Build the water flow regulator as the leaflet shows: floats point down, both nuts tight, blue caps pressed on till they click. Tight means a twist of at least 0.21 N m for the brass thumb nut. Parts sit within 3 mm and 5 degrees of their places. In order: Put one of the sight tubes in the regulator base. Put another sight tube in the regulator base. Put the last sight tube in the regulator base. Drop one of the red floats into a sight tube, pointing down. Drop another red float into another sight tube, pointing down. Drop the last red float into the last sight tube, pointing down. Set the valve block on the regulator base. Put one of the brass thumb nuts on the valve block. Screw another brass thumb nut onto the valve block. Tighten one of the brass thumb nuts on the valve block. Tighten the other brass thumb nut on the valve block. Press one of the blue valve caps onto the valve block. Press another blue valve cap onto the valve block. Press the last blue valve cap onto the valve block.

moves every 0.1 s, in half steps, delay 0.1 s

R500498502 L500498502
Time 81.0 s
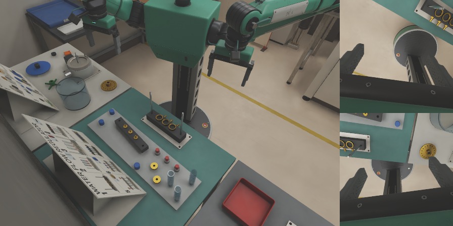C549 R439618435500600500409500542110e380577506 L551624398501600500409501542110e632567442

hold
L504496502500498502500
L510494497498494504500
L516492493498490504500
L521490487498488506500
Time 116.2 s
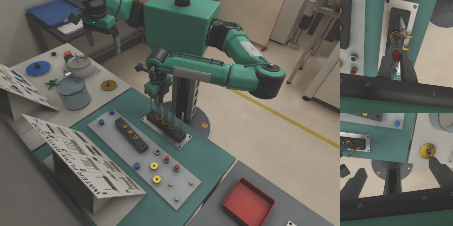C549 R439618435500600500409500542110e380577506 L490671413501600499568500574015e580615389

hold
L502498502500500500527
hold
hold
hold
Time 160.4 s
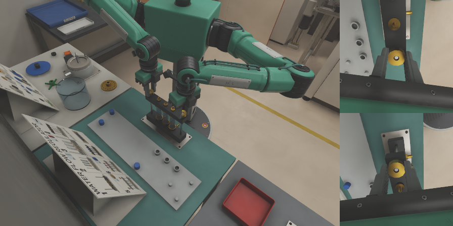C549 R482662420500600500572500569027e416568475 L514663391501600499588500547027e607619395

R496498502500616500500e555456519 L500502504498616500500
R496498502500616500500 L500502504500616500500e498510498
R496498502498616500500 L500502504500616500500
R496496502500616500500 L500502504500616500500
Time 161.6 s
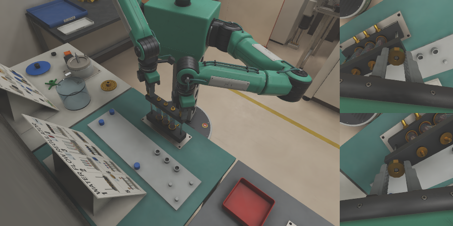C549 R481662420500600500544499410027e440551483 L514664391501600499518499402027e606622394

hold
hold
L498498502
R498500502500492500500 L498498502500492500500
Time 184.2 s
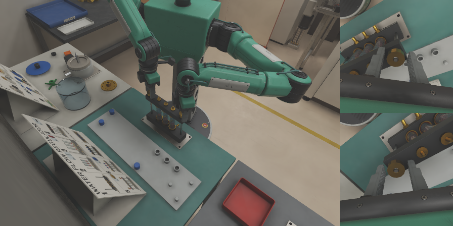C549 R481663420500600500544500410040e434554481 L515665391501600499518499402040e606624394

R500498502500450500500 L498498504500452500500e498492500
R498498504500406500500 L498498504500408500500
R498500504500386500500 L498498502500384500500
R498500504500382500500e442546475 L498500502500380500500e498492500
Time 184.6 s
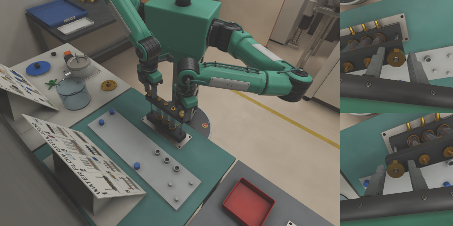C549 R482663420500600499572500430040e428557479 L515665391500600499549499413040e606622394

R500500502500380500500 L500498502500380500500
R500498502500380500500 L500498504500380500500
R498500502500382500500e457550479 L498498504500380500500e498490500
R498500502500382500500 L498498502500382500500
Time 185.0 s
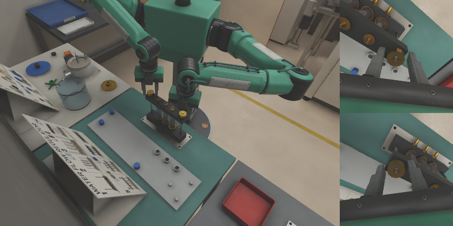C549 R482663420500600500600500510040e417567474 L515665391500600499598499482040e607621394

R500498504500380500500 L498498502500382500500
R498498504500380500500e467550482 L496498502500380500500e496490500
R498500502500382500500 L498498502500380500500
R500500504500382500500 L500498502500380500500
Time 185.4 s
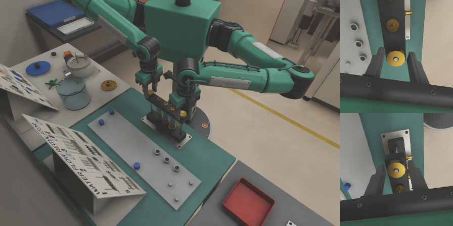C549 R481663420500600500557500582040e409577471 L514665391500600499577500563040e607619395

R500498504500380500500e477544485 L500498502500380500500e498490500
R500498502500380500500 L498498502500380500500
R498500502500380500500e483540487 L496498498500380500500e498486500
R498502502500380500500 L496500502502380500500
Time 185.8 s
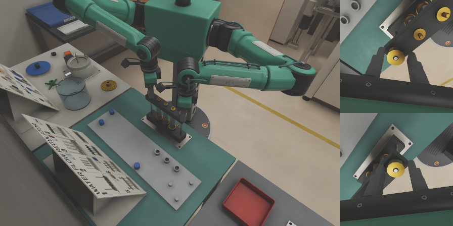C549 R482663421500600499473500596040e404586468 L515665391501600499501501600040e607617395

R500498504500380500500 L498498504500380500500
R500498504500390502460e491534490 L500498504498388500460e500488500
R500498502498430502500 L500498502500428500500
R500498502498472500500 L500498502500472500500
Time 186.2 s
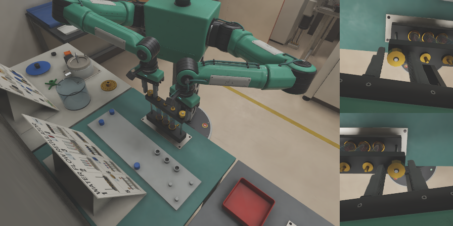C549 R481663420500600500410500544034e401594466 L514665391501600499425501567037e607614396

hold
R500498502500508500500 L498498502500508500500
R500498502500548498500 L500498502500548500500
R500498502500590498500e508476506 L500498502500590500500
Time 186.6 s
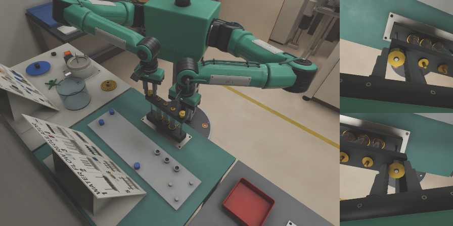C549 R481663420499600499406500534027e401594466 L514665391501600499419501558027e607614396

R500498502500612498500 L500500502500610500500
R500498502500616498500e515466509 L500500502500614500500e498510498
R500498502500616498500 L500500502500616500500
R500498502498614498500 L500500502500616500500
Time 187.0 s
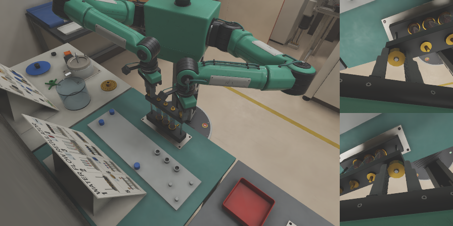C549 R481663420500600500453500588027e403588467 L514665391501600499478501598027e607616395

R500498502498614500500e519462511 L500500502500616500500e498510498
R500498502498616500500 L500500502500616500500
R500498502498616500500e525458515 L500500502500614500500
R500498502498614500500 L500498502500614500500
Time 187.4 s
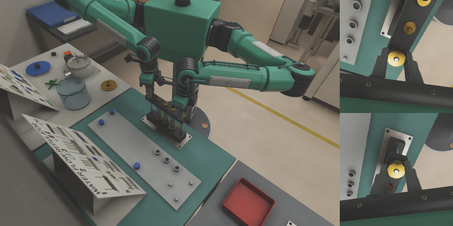C549 R481663420500600500534500594027e407580470 L514665391501600499559500581027e607618395

R500498502498614500500e531456516 L500498502500616500500e498508498
R500498502498616500500 L500500502500616500500
R500498502498616500500e539454516 L500500502500616500500
R498498502500618500500 L500500502500616500500
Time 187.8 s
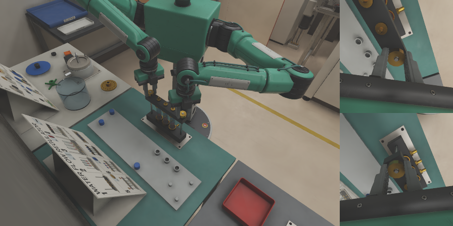C549 R481663420500600499592500538027e414571473 L514665391501600499599499511027e607620394

R498496502500618500500e549454517 L500500502500618500500e498508498
R498496502500618500500 L500500504500618500500
R498496502498618500500 L500500504500618500500
R498496502498610500500 L500500504500612500500e498508498
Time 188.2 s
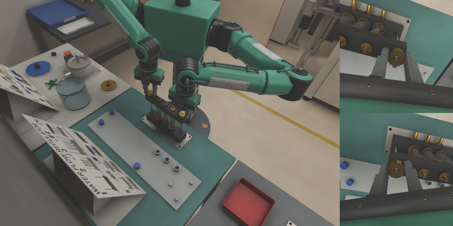C549 R481664420500600500590500456028e423561477 L514665391501600499575499434028e606622394

R500496502500570500500 L500500502500572500500
R498496502500528500500 L500500502500528500500
L498500502500506500500
hold
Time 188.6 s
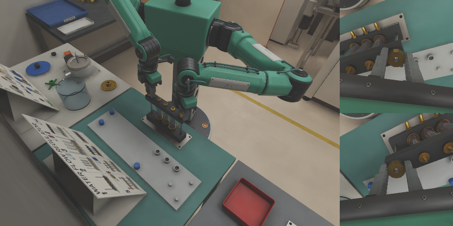C549 R482663421500600500556500417029e431556480 L515665391501600499532499405029e606623394

R498498502500500500515 L498500502500500500515
hold
hold
hold
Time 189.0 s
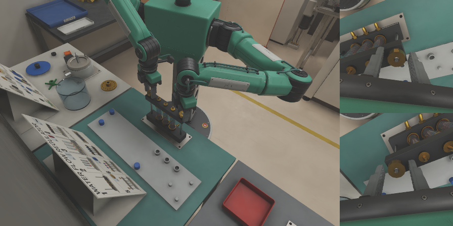C549 R481663420500600500556500417044e431556480 L515665391501600499531499405043e606623394

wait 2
R500482502 L498480502
R500464506 L496462498500496500500
R508448528 L479460489498486500500
R519444555 L463476476498476500500
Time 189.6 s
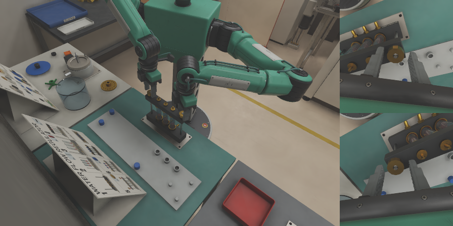C549 R481660420500600500556500417044e430555481 L514661391501600499532499405044e606621394

R527450577 L441504459500464500500
R533460588 L429532446500454500500e431504480
R536468594 L422552441500450500500
R536472598e491480545 L424560442498450500500
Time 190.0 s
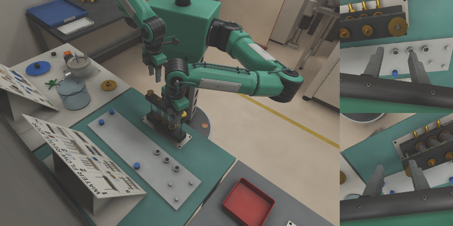C549 R487650434499600499556500417044e431547493 L503662383501600499554499416044e595620391

R536476598e486484539 L427564444498452500500
R534480594e486490529 L427566444498452500500
R527492575e483502509 L427568446498454502500
R517502549e488506497 L429568446498454502500
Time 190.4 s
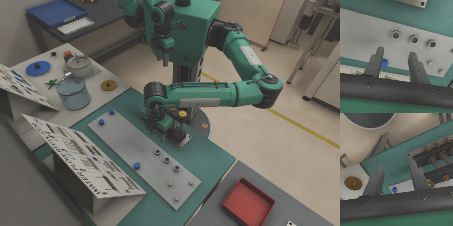C549 R494645454499600499556499417044e430543503 L488675370501600500580499440044e579625387

R507506524 L431570446498454500500
L435570450498456500500
L450558463498468500500
L469542478498480502500
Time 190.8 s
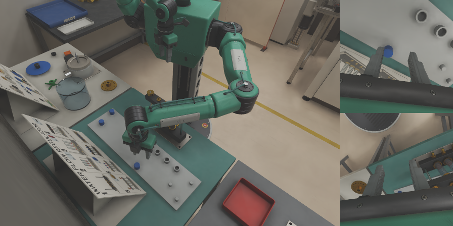C549 R497646460500600499556500417044e429543503 L473690359502600500595498469044e562632387

L485520491498490502500
L496506498
hold
L500498502498500500500
